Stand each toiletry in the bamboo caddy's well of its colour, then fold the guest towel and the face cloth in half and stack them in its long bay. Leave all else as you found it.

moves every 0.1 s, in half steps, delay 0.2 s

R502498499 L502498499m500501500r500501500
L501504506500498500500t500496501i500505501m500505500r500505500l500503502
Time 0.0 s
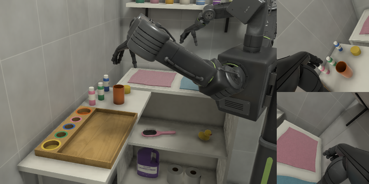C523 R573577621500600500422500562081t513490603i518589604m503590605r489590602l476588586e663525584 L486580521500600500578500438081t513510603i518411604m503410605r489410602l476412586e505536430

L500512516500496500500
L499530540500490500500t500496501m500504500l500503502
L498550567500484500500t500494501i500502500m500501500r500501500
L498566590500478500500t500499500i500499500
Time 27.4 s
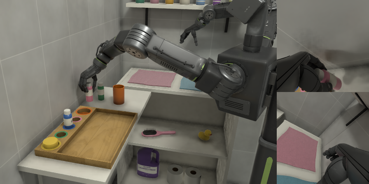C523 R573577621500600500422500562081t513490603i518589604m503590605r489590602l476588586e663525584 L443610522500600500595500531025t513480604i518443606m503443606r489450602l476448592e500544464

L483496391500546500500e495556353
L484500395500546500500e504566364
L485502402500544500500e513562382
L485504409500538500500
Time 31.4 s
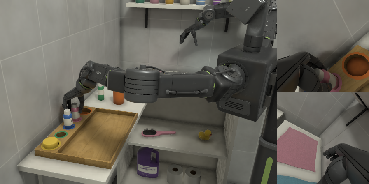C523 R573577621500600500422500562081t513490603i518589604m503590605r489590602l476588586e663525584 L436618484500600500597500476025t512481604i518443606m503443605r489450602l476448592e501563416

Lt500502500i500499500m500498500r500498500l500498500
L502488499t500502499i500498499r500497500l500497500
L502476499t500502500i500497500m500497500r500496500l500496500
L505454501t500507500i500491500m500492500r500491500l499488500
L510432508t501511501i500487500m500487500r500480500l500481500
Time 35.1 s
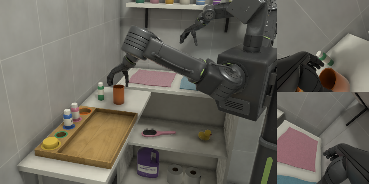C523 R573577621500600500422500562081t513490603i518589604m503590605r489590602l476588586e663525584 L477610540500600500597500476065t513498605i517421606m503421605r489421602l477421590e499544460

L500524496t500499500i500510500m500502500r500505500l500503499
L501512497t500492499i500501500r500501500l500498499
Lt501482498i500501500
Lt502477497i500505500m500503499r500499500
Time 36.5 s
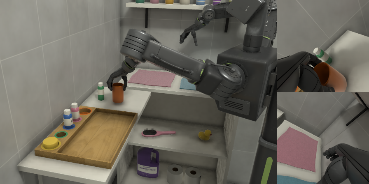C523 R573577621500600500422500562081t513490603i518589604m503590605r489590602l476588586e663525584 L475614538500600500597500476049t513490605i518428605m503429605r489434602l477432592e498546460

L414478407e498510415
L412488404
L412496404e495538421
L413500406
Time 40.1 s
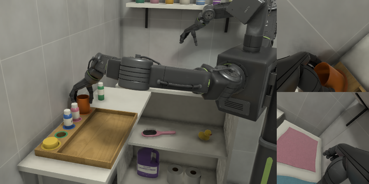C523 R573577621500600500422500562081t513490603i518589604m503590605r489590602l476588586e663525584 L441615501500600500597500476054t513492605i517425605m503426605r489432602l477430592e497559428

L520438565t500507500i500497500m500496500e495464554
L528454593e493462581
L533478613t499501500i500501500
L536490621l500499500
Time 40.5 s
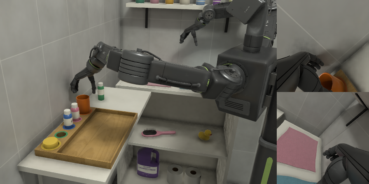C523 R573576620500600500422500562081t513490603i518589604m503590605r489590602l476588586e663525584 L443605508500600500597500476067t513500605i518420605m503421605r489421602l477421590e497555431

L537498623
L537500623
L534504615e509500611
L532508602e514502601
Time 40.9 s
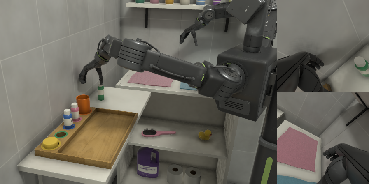C523 R573577621500600500422500562081t513490603i518589604m503590605r489590602l476588586e663525584 L448603529500600500597500476068t512501605i517421605m503421605r489420602l477420590e496551449

L524512574
L515516545
hold
L502506503
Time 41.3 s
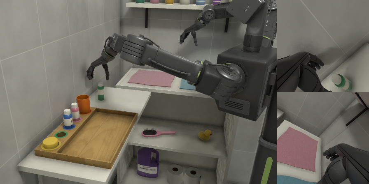C523 R573577621500600500422500562081t513490603i518589604m503590605r489590602l476588586e663525584 L453605546500600500597500476068t512501605i517421605m503421605r489420602l477420590e497551466

hold
hold
hold
L501510497t500498500i500503500m500503500r500503500l500503501
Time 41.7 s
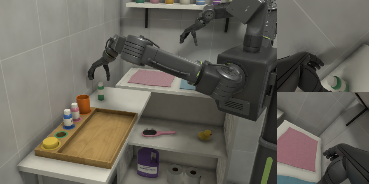C523 R573577621500600500422500562081t513490603i518589604m503590605r489590602l476588586e663525584 L453606548500600500597500476068t512501605i517421605m503421605r489420602l477420590e497552469

L501526497t500492500i500509500m500508500r500508500l500508502
L501554497t500489500i500512500m500512500r500512500l500512501
L502572499t500489500i500512500m500512500r500512500l500511500
L502570499t500490500i500512500m500512500r500512500
L502554499t500490500i500512500m500513500r500512500l500507499
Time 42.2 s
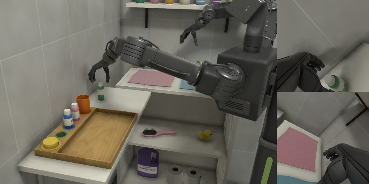C523 R573577621500600500422500562081t513490603i518589604m503590605r489590602l476588586e663525584 L453610548500600500597500476053t513494605i517429605m503428606r489428602l477430593e497554469

L501530497t500490500i500512500m500513500r500512500l500510500
L501512497t500490500i500505500m500506500r500505500l500505500
L502504496t500497499m500501499r500506500l500505500
Lt501488497i500505498m501503498l500504500
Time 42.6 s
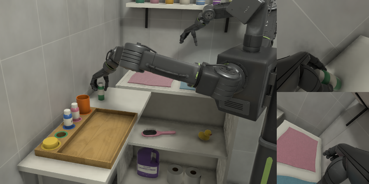C523 R573577621500600500422500562081t513490603i518589604m503590605r489590602l476588586e663525584 L453620548500600500597500476027t512483605i517443606m503443606r489443602l477441592e496559470

Lt502481494i500511496m501506497
Lt502478493i499512496m501507497
Lt502478493i499513496m500509497r500502500l500502500
Lt502478494
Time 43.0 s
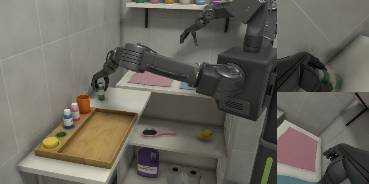C523 R573577621500600500422500562081t513490603i518589604m503590605r489590602l476588586e663525584 L453620548500600500597500476025t513482604i518444605m503443605r489449602l477447592e496560470

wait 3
L501498497
L501486497e504488502
L500466496
L498434489
L495406477
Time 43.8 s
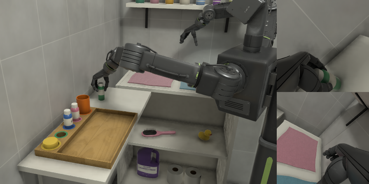C523 R573577621500600500422500562081t513490603i518589604m503590605r489590602l476588586e663525584 L453620548500600500597500476025t513481604i517444605m503444605r489451602l477449592e496559470

L490396452
L484398430e501456436
L476414407e500462418
L472430391
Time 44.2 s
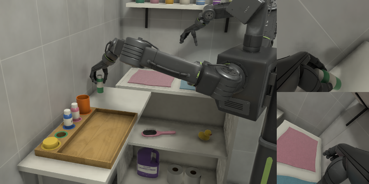C523 R573577621500600500422500562081t513490603i518589604m503590605r489590602l476588586e663525584 L453607545500600500597501476025t513481604i517444605m503444605r489451602l477449592e497553465

L467448380
L466462374
L466474371
L465484369t501479493i500514496e511514398
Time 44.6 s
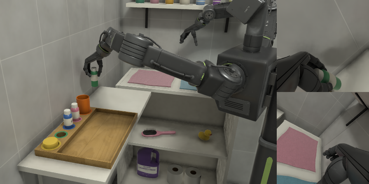C523 R573577621500600500422500562081t513490603i518589604m503590605r489590602l476588586e663525584 L448594528499600501597501476025t513481604i517444605m503444605r489451602l477449592e497548449

L465490369e515518402
L467496368e519524407
L467498368e521532410
L468498370e523532418
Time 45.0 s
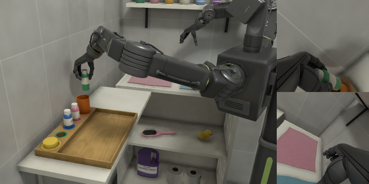C523 R573577621500600500422500562081t513490603i518589604m503590605r489590602l476588586e663525584 L442591506500600501597501476025t513481604i518444605m503444605r489451602l477449592e499550431

L466498371
L466500371
L466502371
L467508373
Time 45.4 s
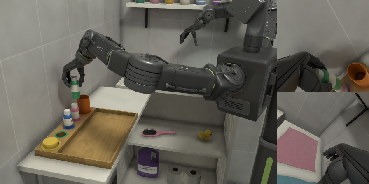C523 R573577621500600500422500562081t513490603i518589604m503590605r489590602l476588586e663525584 L436591483500600501597500476024t513481604i519444605m503444605r489451602l477449592e503556415

L472528388
L477554408
L486582443
L494596471
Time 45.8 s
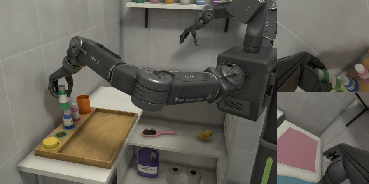C523 R573576621500600500422500562081t513490603i518589604m503590605r489590602l476588586e663525584 L431592462500600501597500476024t513481604i519444605m503444605r489451602l477449592e508563405

L501586490
L502564496
L504532500
hold
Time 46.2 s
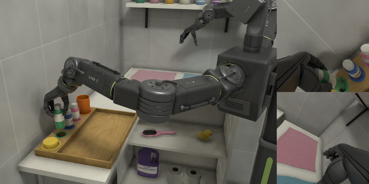C523 R573577621500600500422500562081t513490603i518589604m503590605r489590602l476588586e663525584 L429607454500600500597500476024t513481604i519444605m503444605r489451602l477449592e510569401

L503500501
hold
hold
hold
hold
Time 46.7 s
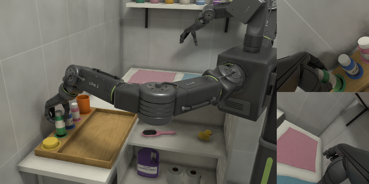C523 R573577621500600500422500562081t513490603i518589604m503590605r489590602l476588586e663525584 L429612454500600500597500476024t513481604i519444605m503444605r489451602l477449592e510570401

hold
L504496502
hold
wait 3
L502502499
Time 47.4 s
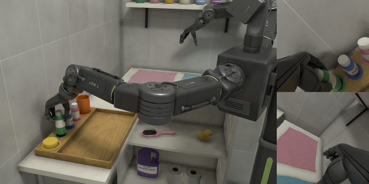C523 R573577621500600500422500562081t513490603i518589604m503590605r489590602l476588586e663525584 L429612454500600500597500476024t513481604i519444605m503444605r489451602l477449592e510570401

L500506500
L498510501
L498510501
L500512500
L502512499
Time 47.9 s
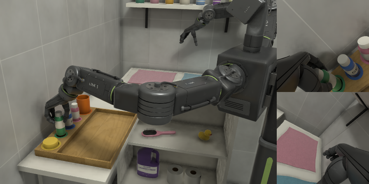C523 R573577621500600500422500562081t513490603i518589604m503590605r489590602l476588586e663525584 L428613455500600500597500476024t513481604i519444605m503444605r489451602l477449592e510570401

L503512501
L503512501
L503512501
L502512499
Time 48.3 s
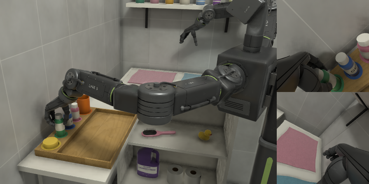C523 R573577621500600500422500562081t513490603i518589604m503590605r489590602l476588586e663525584 L428615455500600500597500476024t513481604i519444605m503444605r489451602l477449592e510570401

L502512499
L502510499
L503506501
hold
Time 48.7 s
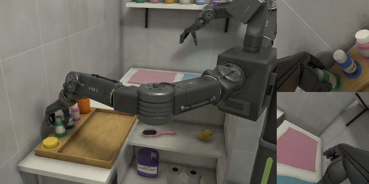C523 R573577621500600500422500562081t513490603i518589604m503590605r489590602l476588586e663525584 L428618455500600500597500476024t513481604i519444605m503444605r489451602l477449592e510570401

hold
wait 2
Lt501484497i498511497m501507498
L502498499t500495499i499504499m500502499
L502496499t500501500i500499500m500499500r500499500l500499500
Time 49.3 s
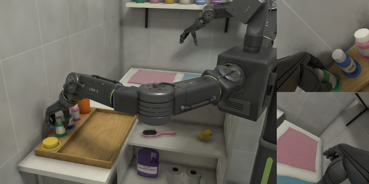C523 R573577621500600500422500562081t513490603i518589604m503590605r489590602l476588586e663525584 L428618455500600500597500476024t513481604i519444605m503444605r489451602l477449592e510571401

L502492499i501498500m500498500r500498500l500498500
L502482499500502500500t500501500i501498500m500498500r500497500l500497500
L505466501500504500500t500502500i501498500m500498500r500497500l500497500
L512438512500510500500t500505500i500494500m500495500r500493500l500493500
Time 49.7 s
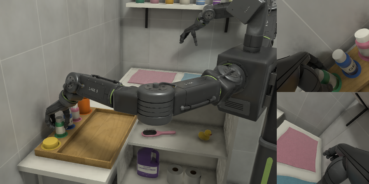C523 R573577621500600500422500562081t513490603i518589604m503590605r489590602l476588586e663525584 L428618455500600500597500476028t513483604i518442606m503442605r489450602l477448592e510571401

L523418526500514500500t500506500i499491500m500492500r500489500l499485500
L543414551500518500500t500504500i499493500r500486500l500487500
L561424573500520500500l500491500
L574444591500522500500
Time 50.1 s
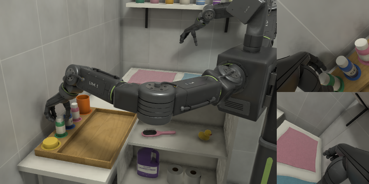C523 R573576621500600500422500562081t513490603i518589604m503590605r489590602l476588586e663525584 L430610456500600500596500472038t512487604i519436606m503437605r489442602l477439592e510569401

L581460599500524500500
L584476604500526500500t500499500e487474522
L585486605501524497500
L585492605501522497500
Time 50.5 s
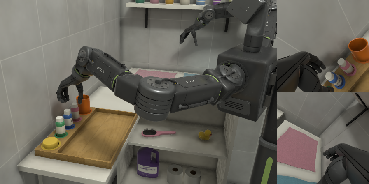C523 R573577621500600500422500562081t513490603i518589604m503590605r489590602l476588586e663525584 L440599470499600500592501460044t512489604i518433606m503433605r489432602l476430592e509567403

L585496605501520497500
L585498605502520499500
L586500604502520499500
L586500604502520499500e476464561
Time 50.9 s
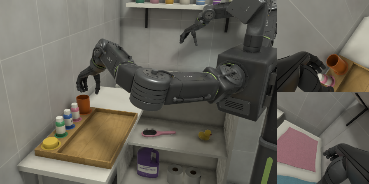C523 R573577621500600500422500562081t513490603i518589604m503590605r489590602l476588586e663525584 L454597489500600500585500448043t512488604i518433606m503433605r489432602l476430592e506562408

L586500604500518500500
L585498605500518500500
L585500605500518500500
L585500605502520499500e482466590
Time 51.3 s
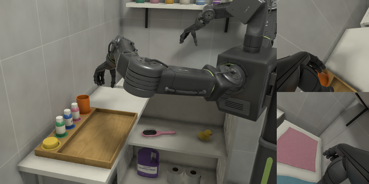C523 R573577621500600500422500562081t513490603i518589604m503590605r489590602l476588586e663525584 L468597507500600500579500439043t512488604i518433606m503433605r489432602l476430592e501557418

L584498604502520499500e487466594
L584498604502518499500e491468597
L584498604502518499500e495474604
L584500604502518499500e500478605
